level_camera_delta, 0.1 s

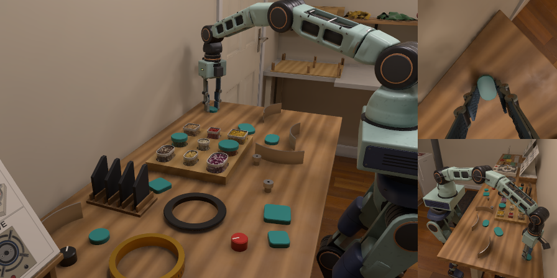R 15 472 1396, 0 100 0, 81 1 58, 37. Base. Camera 496, 0 41 91, 100 0 0

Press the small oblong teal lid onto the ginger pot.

R501490501500500500464 B500500500
